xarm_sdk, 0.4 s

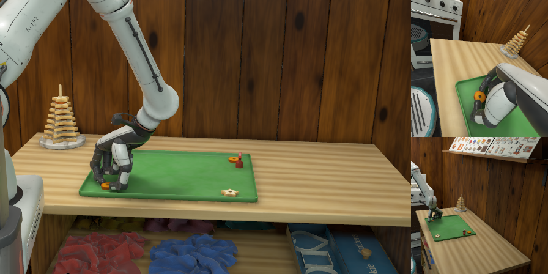R 436 -240 1, -16 16 -97, 83 56 -4, 14, tips 25 40 154, 25 90 156, 9 62 96, -14 57 86, -30 57 78. Base. Camera -947 -254 573, 94 -17 -29, -17 -99 3
arm.set_servo_cartesian([436.3, -240.5, 1.4, -177.7, -12.8, 123.8])
arm.set_gripper_position(90)
arm.move_thumb(24.6, 40.4, 154.3)
arm.move_index(25.0, 90.5, 155.8)
arm.move_middle(9.1, 61.9, 96.3)
arm.move_ring(-13.6, 57.2, 86.3)
arm.move_little(-29.6, 57.4, 77.7)
base.move(0.0, 0.0, 0.0)

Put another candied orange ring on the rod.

arm.set_servo_cartesian([436.0, -240.5, 9.7, -177.6, -12.8, 123.7])
arm.set_gripper_position(3)
arm.move_thumb(24.5, 47.4, 152.2)
arm.move_index(25.5, 84.7, 154.0)
arm.move_middle(9.1, 61.9, 91.0)
arm.move_ring(-13.9, 58.6, 81.1)
arm.move_little(-30.0, 58.7, 73.7)
base.move(-0.2, 0.0, 0.0)
